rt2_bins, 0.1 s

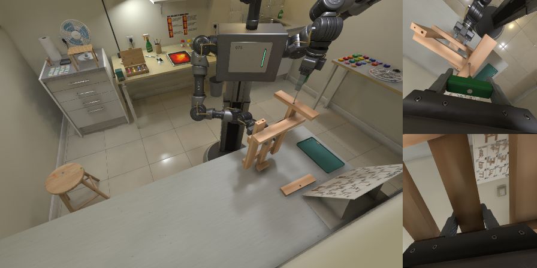R 481 116 251, 83 56 1, -56 83 0, 48. L 421 185 555, -1 0 -100, -82 58 1, 75. Base. Camera 1135 -186 975, -69 -6 -73, -7 100 -2

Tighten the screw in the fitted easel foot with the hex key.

0 128 128 128 128 128 128 167 128 128 128 128 128 169 104 128 128 128
